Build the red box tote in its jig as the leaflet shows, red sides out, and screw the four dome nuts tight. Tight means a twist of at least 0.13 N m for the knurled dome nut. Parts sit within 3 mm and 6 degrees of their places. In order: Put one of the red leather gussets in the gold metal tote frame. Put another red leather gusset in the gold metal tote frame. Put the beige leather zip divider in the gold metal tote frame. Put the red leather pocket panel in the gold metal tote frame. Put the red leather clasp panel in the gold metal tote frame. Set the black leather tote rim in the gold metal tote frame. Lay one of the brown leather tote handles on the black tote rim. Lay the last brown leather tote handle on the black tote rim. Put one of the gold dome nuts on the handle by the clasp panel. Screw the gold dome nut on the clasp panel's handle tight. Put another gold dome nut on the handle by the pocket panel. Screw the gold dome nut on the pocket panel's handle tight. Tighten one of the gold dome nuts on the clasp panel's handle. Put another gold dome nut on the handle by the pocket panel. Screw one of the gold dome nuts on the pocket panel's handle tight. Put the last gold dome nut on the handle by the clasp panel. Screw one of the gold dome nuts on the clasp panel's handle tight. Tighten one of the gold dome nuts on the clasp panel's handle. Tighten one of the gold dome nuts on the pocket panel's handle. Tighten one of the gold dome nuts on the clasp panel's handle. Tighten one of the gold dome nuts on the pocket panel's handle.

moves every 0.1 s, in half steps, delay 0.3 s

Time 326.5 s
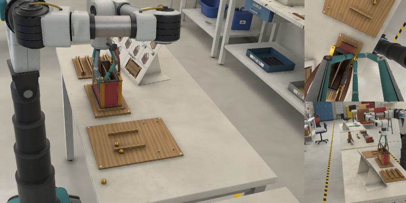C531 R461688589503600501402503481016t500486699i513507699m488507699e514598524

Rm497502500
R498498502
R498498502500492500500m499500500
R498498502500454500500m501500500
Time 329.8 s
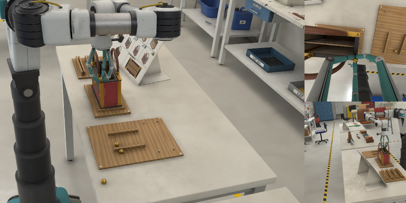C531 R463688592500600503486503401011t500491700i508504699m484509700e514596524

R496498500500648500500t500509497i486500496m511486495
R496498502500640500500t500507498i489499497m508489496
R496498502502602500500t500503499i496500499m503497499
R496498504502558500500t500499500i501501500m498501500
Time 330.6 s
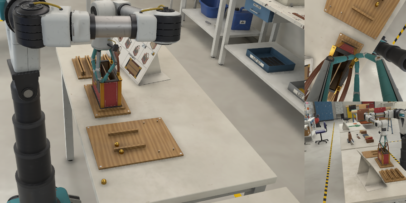C531 R462688588503600501402503478011t500491700i510501699m490513699e515599524

Rt500491500i503507500m495500500
Ri503507500m497498500
Rt500497500i501503500m501496500
R498498500500492500500t500501500m503496500
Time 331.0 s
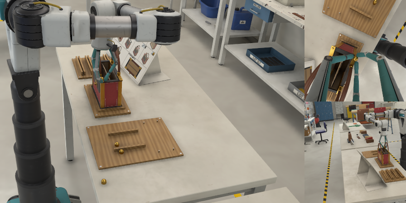C531 R461688589503600502402503481020t500487699i514504699m484514699e515599524

R498498500498454500500
R498498500498410500500e500490498
R498498502500374500500
R496498502500358500500
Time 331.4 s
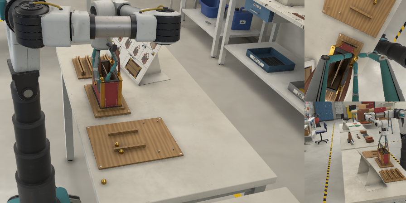C531 R461688589503600502402503480028t500480699i517510699m482512700e515599524

R496498500500354500500
R496498500500360498500
R496498500500398498500
R496498500500442500500
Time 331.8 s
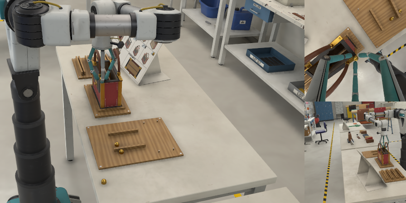C531 R462688590501600502428503430025t500481699i517510699m484509700e514598524

R496500500500476500500
hold
hold
R496498500t500503500i498499500m503498500
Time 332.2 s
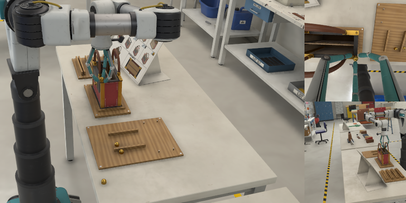C531 R463688592500600503483503401025t500481700i517510699m484509700e514597524

Rt500505500i497498500m505497500
Ri497498500
Rt500507499i497498500m501499499
Rt500507499i497498500m500500499
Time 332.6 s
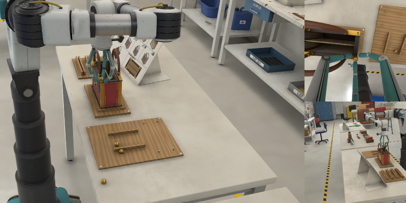C531 R463688592500600503487503401025t500481700i516510699m484509700e514597524

Rt500507499i497498500
Rt500507499i497498500
Rt500507499i496498500m501500500
Rt500507499i501500500
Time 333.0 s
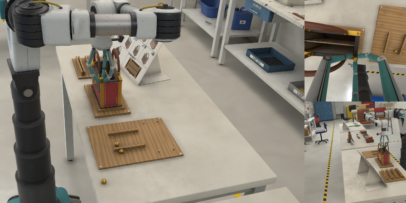C531 R463688592500600503487503401018t500484700i512507699m486508700e514597524

Rt500507499i501500500
Rt500507499
Rt500504499i498499500m503498499
Rt500507497i493496498m509495497
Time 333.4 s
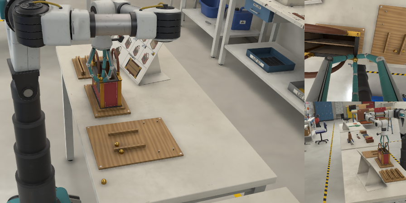C531 R463688592500600503487503401016t500488700i511506700m484509700e514597524

Rt500511495i488493495m515491494
R496498500500508500500t500513494i487493494m517491493e500494498
R496498500500546500500t500512495
R496498500500592500500i489495496m516492494
R496498500500626500500i488495495
R496498500500642500500i487496495m514489494e502506496
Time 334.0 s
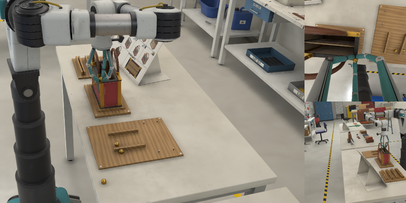C531 R463688592500600503484503401012t500491699i509504698m484509700e514597524

R496498502500646500500t500510497i485498496m512486495
R496496502500640500500t500508498i489499497m509489497
R494496502500602500500t500503499i496500499m503496499
R496496504500558500500t500499500i501502500m498501500
